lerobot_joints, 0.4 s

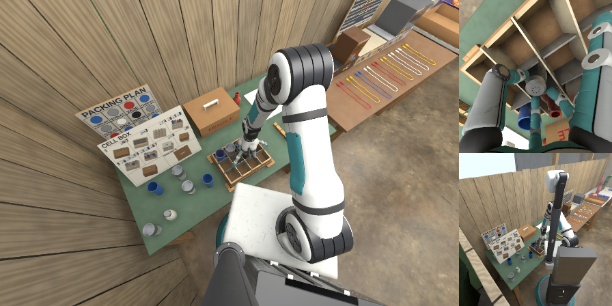R joints -29 47 117 0 16 -19, 439 210 89, 0 0 -100, 68 73 0, 45, tips 0 -31 146, 111 -36 131, 18 25 146, -18 24 147, -111 -36 130. Torso joints 861. Base. Camera 2 203 965, 41 10 -90, 24 -97 0
{"j1.pos": -28.8, "j2.pos": 47.0, "j3.pos": 117.3, "j4.pos": 0.2, "j5.pos": 15.6, "j6.pos": -18.6, "grip.pos": 28, "thumb_x.pos": 0.0, "thumb_y.pos": -31.3, "thumb_z.pos": 146.1, "index_x.pos": 110.9, "index_y.pos": -36.1, "index_z.pos": 130.9, "middle_x.pos": 17.6, "middle_y.pos": 24.5, "middle_z.pos": 146.3, "ring_x.pos": -17.6, "ring_y.pos": 24.1, "ring_z.pos": 146.8, "little_x.pos": -111.4, "little_y.pos": -36.1, "little_z.pos": 130.4, "t1.pos": 861.1, "forward.pos": 0.0, "left.pos": 0.0, "turn_left.pos": 0.0}

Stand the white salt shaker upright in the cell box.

{"j1.pos": -28.9, "j2.pos": 45.4, "j3.pos": 118.1, "j4.pos": 0.2, "j5.pos": 16.4, "j6.pos": -18.5, "grip.pos": 28, "thumb_x.pos": 0.0, "thumb_y.pos": -30.8, "thumb_z.pos": 146.1, "index_x.pos": 112.3, "index_y.pos": -36.6, "index_z.pos": 130.2, "middle_x.pos": 18.2, "middle_y.pos": 24.8, "middle_z.pos": 146.4, "ring_x.pos": -17.8, "ring_y.pos": 24.2, "ring_z.pos": 146.7, "little_x.pos": -112.8, "little_y.pos": -37.1, "little_z.pos": 128.3, "t1.pos": 861.2, "forward.pos": 0.0, "left.pos": 0.0, "turn_left.pos": 0.0}
